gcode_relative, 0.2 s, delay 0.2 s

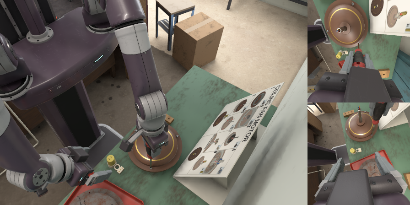R 373 -179 205, 4 58 -82, 100 -7 0, 94. L 471 -35 201, 0 0 -100, 95 -32 0, 33. Base. Camera 679 -282 865, -38 47 -80, 78 63 0

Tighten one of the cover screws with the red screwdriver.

T2 G91 G1 X1.0 Y-2.1 Z0.0 A0.0 B0.0 C-16.4 S23.4
